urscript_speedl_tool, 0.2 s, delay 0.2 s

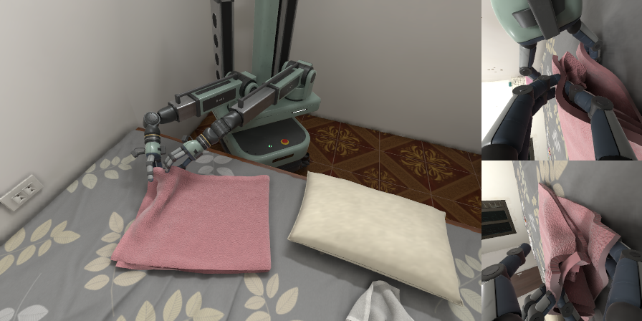R -313 708 561, 15 47 -87, -8 88 46, 95, tips 0 -57 145, 12 56 147, -12 56 146. L -260 678 594, -76 34 -55, 28 94 20, 1, tips 0 9 146, 12 -7 148, -12 -12 147. Camera 775, 1 73 69, 100 -1 0

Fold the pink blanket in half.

speedl(in_tool([-0.004, -0.002, -0.006, 0.00, 0.00, 0.00]), a=5) # right
rq_move(63) # right
set_thumb([0.000, 0.000, 0.000]) # right
set_index([0.000, 0.000, 0.000]) # right
set_middle([0.000, 0.000, 0.000]) # right
speedl(in_tool([0.000, 0.044, 0.019, 0.00, 0.00, 0.00]), a=5) # left
rq_move(255) # left
set_thumb([0.000, 0.000, 0.000]) # left
set_index([0.000, 0.000, 0.000]) # left
set_middle([0.000, 0.000, 0.000]) # left
